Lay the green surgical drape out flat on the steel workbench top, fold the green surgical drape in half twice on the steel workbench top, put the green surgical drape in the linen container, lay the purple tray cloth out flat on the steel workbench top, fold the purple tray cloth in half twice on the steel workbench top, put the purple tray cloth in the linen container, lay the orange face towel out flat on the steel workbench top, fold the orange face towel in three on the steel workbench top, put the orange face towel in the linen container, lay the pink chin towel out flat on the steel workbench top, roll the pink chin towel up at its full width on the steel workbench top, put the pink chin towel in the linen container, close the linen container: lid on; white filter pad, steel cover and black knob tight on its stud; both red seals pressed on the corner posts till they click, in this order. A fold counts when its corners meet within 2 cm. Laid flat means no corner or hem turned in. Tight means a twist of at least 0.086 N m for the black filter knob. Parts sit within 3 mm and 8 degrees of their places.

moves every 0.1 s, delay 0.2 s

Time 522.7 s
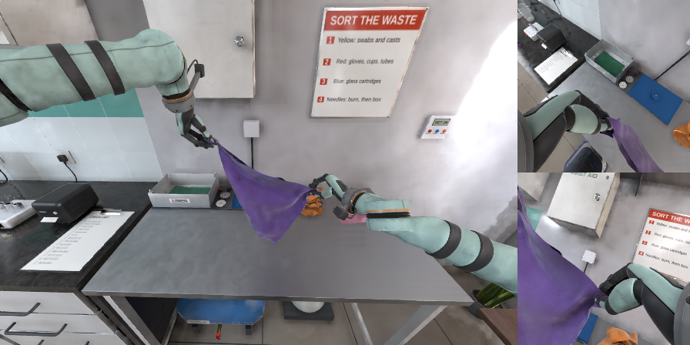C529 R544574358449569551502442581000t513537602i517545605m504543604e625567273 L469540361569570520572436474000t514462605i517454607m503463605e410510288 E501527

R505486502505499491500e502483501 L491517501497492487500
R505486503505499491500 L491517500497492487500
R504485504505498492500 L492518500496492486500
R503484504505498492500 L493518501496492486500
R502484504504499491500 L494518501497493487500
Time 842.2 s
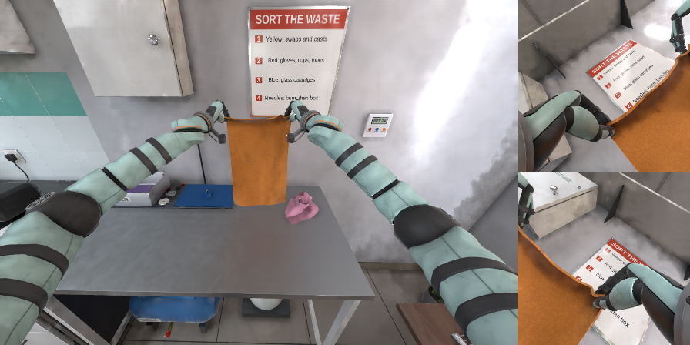C529 R529531412474546585487411545000t511532606i518542606m505544607e579560305 L473533411528547584486589456000t511469605i516460605m503457607e417553305 E501527

R501507522505503501500 L500508522505497499500
R501505516504502501500 L500506516504498499500
R499504508502501501500 L500505509502498499500
R499501501 L500502502
R500499497501501500500
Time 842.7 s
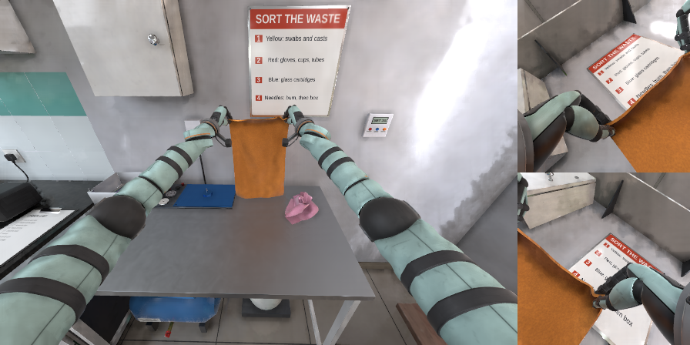C529 R529536425476539589490408538000t511532606i518542606m505544607e563558307 L473538424526539588489592463000t511469605i516460605m503457607e435558309 E501527

hold
hold
hold
hold
R502498496 L501497497
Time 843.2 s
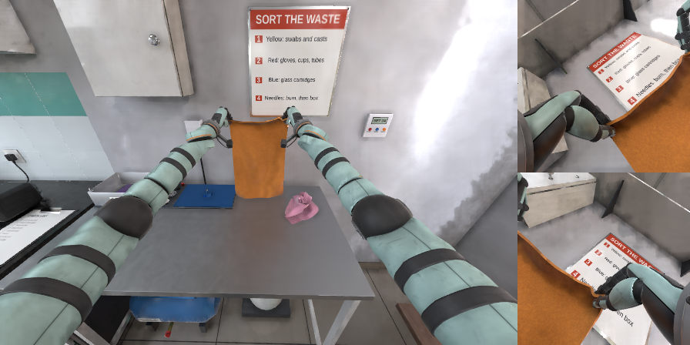C529 R529537426476538589491408537000t511532606i518542606m505544607e559556307 L473539425526539589490592463000t511469605i516460605m503457607e438559309 E501527

R503497495 L501497496
hold
L500497496
R501498495
hold
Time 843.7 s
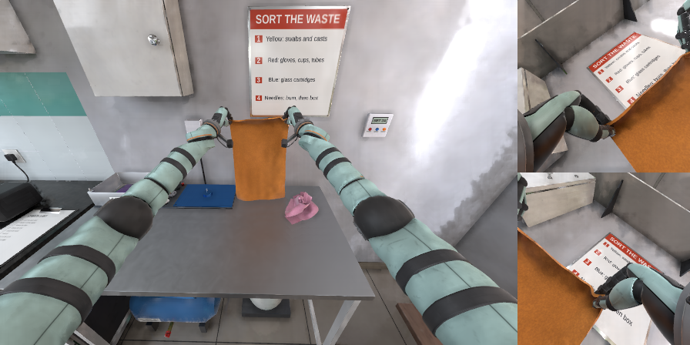C529 R530536425476538589491408537000t511532606i518542606m505544607e560557307 L473538424526539589490592463000t511469605i516460605m503457607e438559309 E501527

hold
R501503497 L500502497
R500509496 L500508496
R500515494 L500514495
R500518492 L499517493
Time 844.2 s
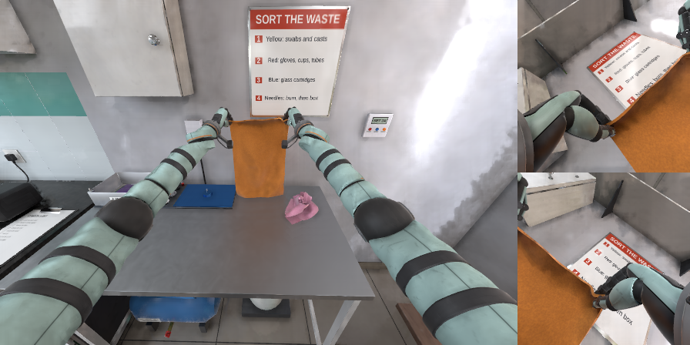C529 R530539425477538589491408537000t511532606i518542606m505544607e560559307 L473540424526539589490592463000t511469605i516460605m503457607e438561309 E501527

R502518489498499500500 L499518489499501501500
R502516485497499499500 L499517485497501501500
R500516481496498499500 L500515481496502501500e475509494
R500516479496498499500 L500515479496502501500e474507493
R500516479496498499500 L500516479496502501500
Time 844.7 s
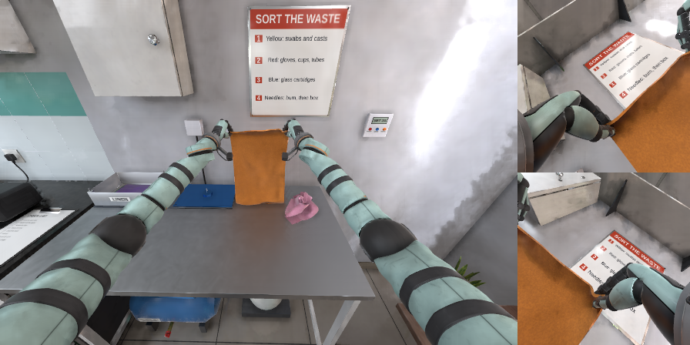C529 R530548420476541588490409540000t511532606i518542606m505544607e566570305 L473550420526542587489591460000t511469605i516460605m503457607e432569307 E501527

R500516480497498499500e518513493 L500516480497502501500
R500516481497498499500 L500516481497502501500
R500516481497498499500 L500516482497502501500
R500516482 L499517482497502501500
R501515482498499499500 L500516482498501501500
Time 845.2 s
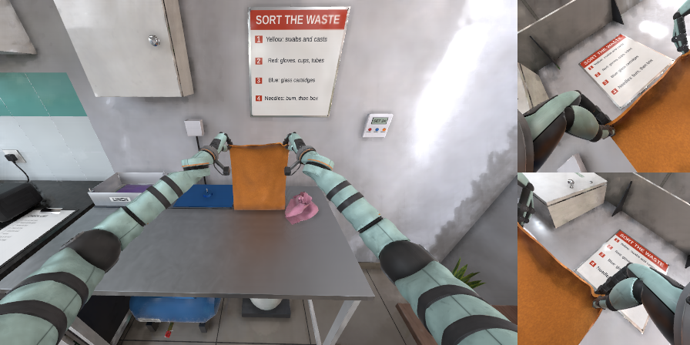C529 R530558410474548584487412546000t511532606i518542606m505544607e577581301 L473560409528548583485588455000t511469605i516460605m502457607e420575302 E501527

R500516482497498499500 L499516482498501501500
R499516483497498500500 L500515482498502501500
R500515483498498500500 L500515482497502501500
R500515483498498499500 L499514483
R500512486498499499500 L500511486498501501500
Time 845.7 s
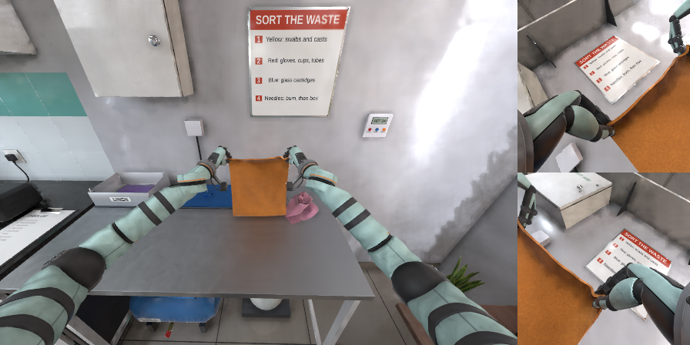C529 R529568401473552581484414549000t511532606i518542606m505544607e583589296 L473570400529552581483586451000t511469605i516460605m502457607e413582297 E501527

R500507490 L500507491
L500503495
R501500498
hold
hold
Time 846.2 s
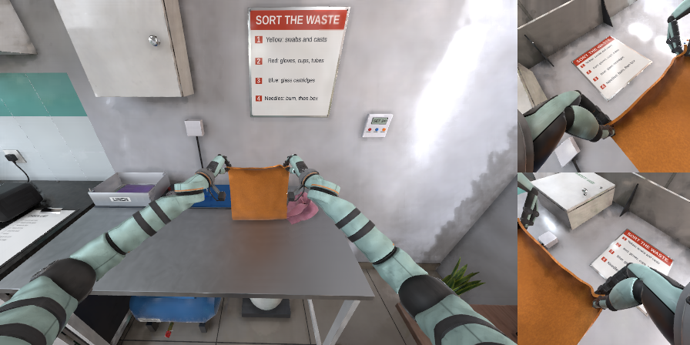C529 R529573396472554580483416551000t511532606i518542606m505544607e586594292 L473575395529554579481584449000t511469605i516460605m502457607e409585294 E501527

hold
hold
R499498499 L500498499
R499498500 L501499500
hold
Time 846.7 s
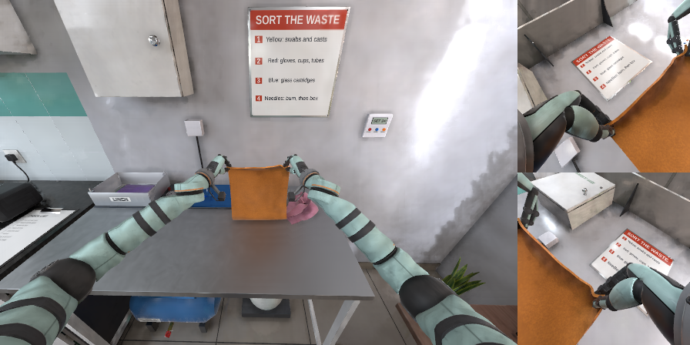C529 R529574396472554580483416551000t511532606i518542606m505544607e586594292 L473575395529554579481584449000t511469605i516460605m502457607e409585294 E501527

L500498499
R500498499
hold
hold
hold
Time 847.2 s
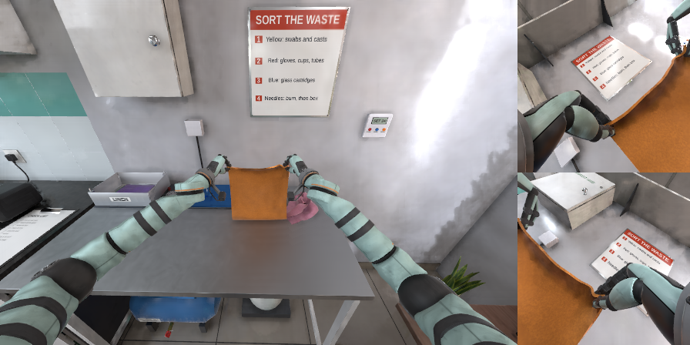C529 R529573396472554580483416551000t511532606i518542606m505544607e585594292 L473575395529554579481584449000t511469605i516460605m502457607e409585294 E501527

hold
hold
hold
hold
hold
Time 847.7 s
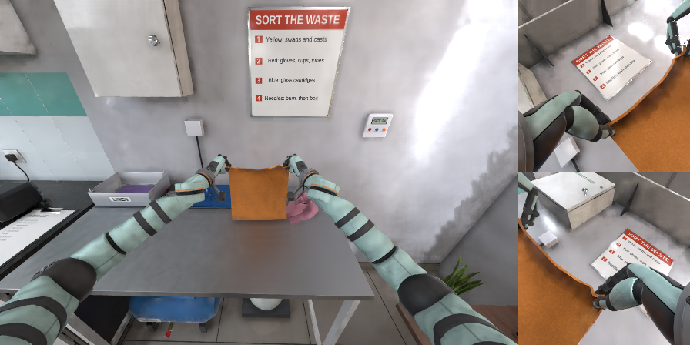C529 R529573396472554580483416551000t511532606i518542606m505544607e585594292 L473575395529554579481584449000t511469605i516460605m502457607e409585294 E501527

hold
hold
hold
hold
hold
R500502495499500500500 L500502495499501500500
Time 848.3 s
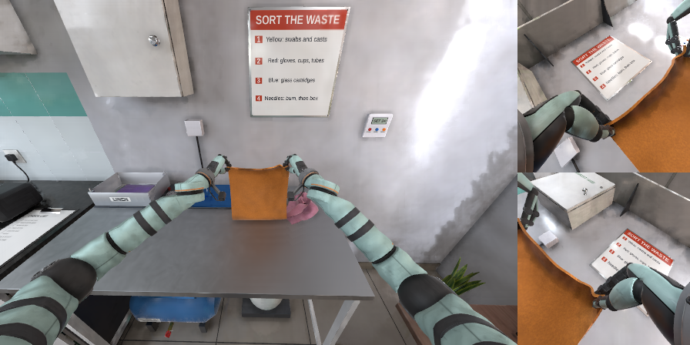C529 R529573396472554580483416551000t511532606i518542606m505544607e585594292 L473575395529554579481584449000t511469605i516460605m502457607e409585294 E501527

R500506491498499499500 L499506491
R500510486498498499500 L499511486499501501500
R499514482498498499500 L499515482498502501500
R498517480498498499500 L498517480497502501500
R498518480497498499500 L498517480497502501500
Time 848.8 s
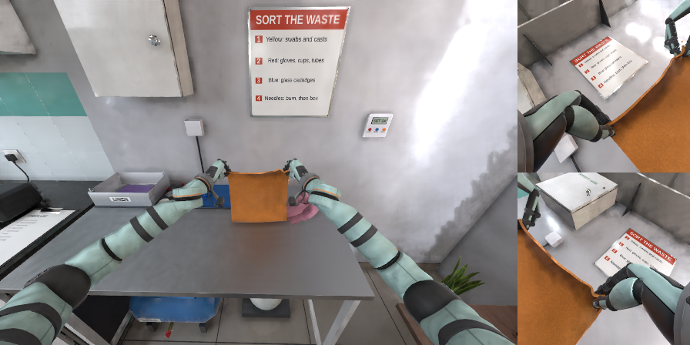C529 R529579391471557577481418553000t511532606i518542606m505544607e588597289 L472581390531556577479583448000t511469605i516460605m502457607e406588290 E501527

R499518480497498499500 L499517480497502502500e489503490
R499518480497498499500 L499517480497502502500e489503490
R498518480497498499500 L499517481497502501500e490505489
R498518480497498499500 L499517481497502501500
R499517481497498499500 L499517480497503501500
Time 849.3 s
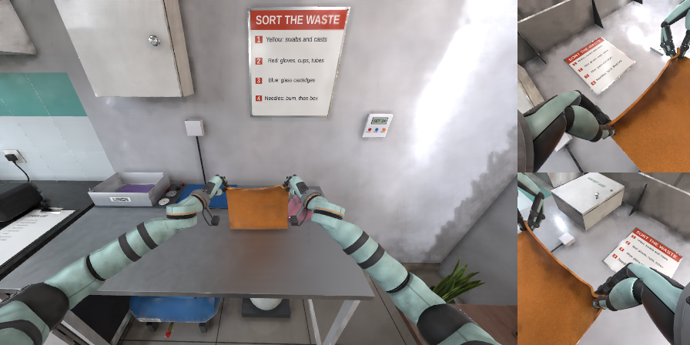C529 R528589381470561574477421556000t511532606i518542606m505544607e592603283 L472590380532561573476580444000t511469605i516460605m502457607e401591285 E501527

R499517481497497499500 L499518480497503501500
R499517480497497499500 L498518480497502502500
R500517480498498499500 L499518481498502502500
R500518481498499499500 L500517481498502501500
R499518481498499499500e506506488 L499517481498501501500
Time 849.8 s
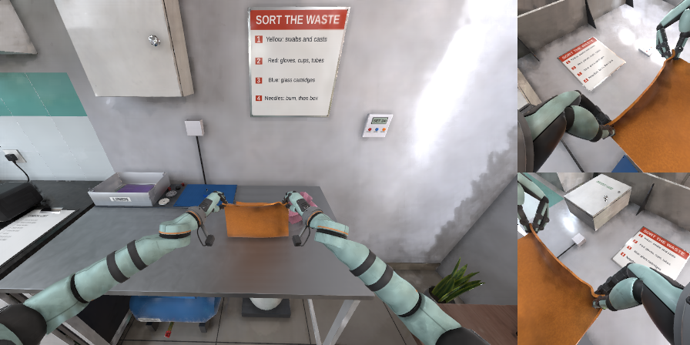C529 R527599371468565569473424560000t511532606i518542606m505544607e596608275 L471600370533565568472576441000t511469605i516460605m502457607e396594278 E501527

R499517481498498499500e506505487 L499518480498501501500
R499517481497498499500e504507485 L500517480498501501500
R500517480498499499500e503508485 L500517481498501501500
R499518479498499499500e503509484 L500518481498502501500
R500518480498499499500 L500518480497502501500
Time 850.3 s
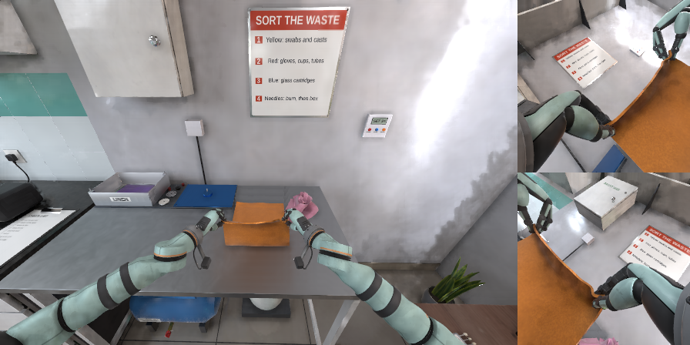C529 R527611360468569565470427562000t511532606i518542606m505544607e599613265 L470612359533568565469573439000t511469605i516460605m502457607e393601268 E501527

R500518481498499499500 L500517480
R500518481498499499500 L499517480498501501500
R500517480498499499500 L500517480498501501500
R500517480498498499500 L500518481498501501500
R500517481498498499500 L500518481498501501500
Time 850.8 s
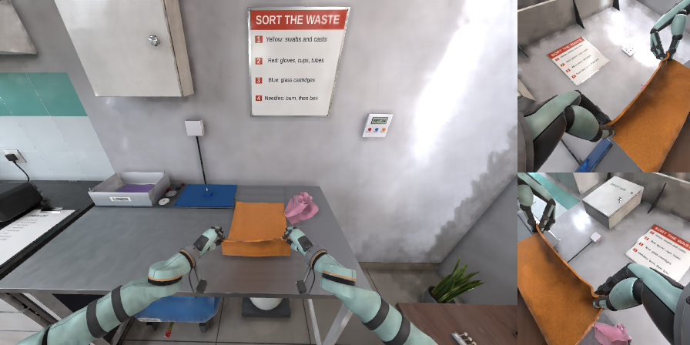C529 R527620350468571562468430564000t511532606i518542606m505543607e599617257 L470622349534571561466570437000t511469605i516460605m502457607e392604261 E501527

R500517481498498499500 L500517480498502501500
R499518480498498499500 L500517480499503501500
R499517479499498499500 L500518480499503501500e498503485
R499516479499497499500 L500517480498503501500e498503486
R500517480 L500516479e500505482
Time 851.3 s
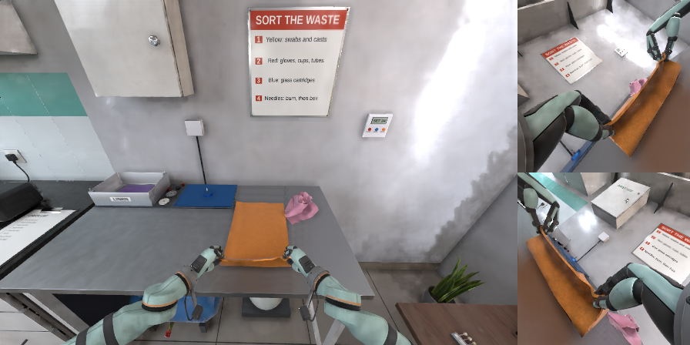C529 R526631340468574559464433565000t511532606i518542606m505543607e600620247 L470632339534574558463568436000t511469605i516460605m502457607e392609251 E501527

R500516481499499500500 L500515480499501501500e502507481
R500511484499499500500 L500511484e502506483
R500507489 L499507489e502505488
R500503494 L500503494e501502494
L500500498
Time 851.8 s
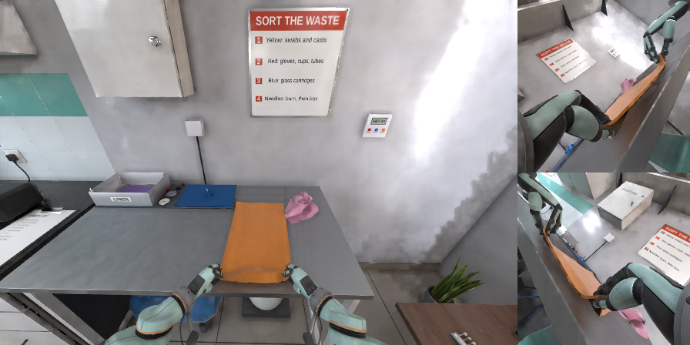C529 R526640330466575557462434565000t511532606i518542606m505543607e600622237 L470641329535575556460566436000t511469605i516460605m502457607e393613241 E501527

hold
hold
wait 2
R500498500t503522492i498487495m499492496 L499498499t503480492i500510495m501508495
R500497502t502515495i499493497m499495497 L498498499t502486496i501504498m501504497
R500495502t501501498i499507501m499504498 L499497499t501499499i501493501m501494499
